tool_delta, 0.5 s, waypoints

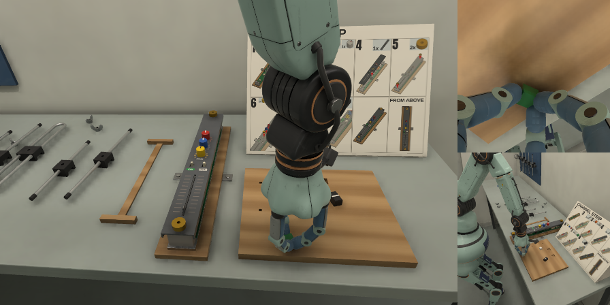R 81 384 314, 0 100 0, 26 0 -97, 8, tips 0 -21 148, 6 5 146, -5 5 146. Base. Camera 404, -3 56 83, 100 5 0

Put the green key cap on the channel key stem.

R500500490500500500505t500524487i477485482m523485482
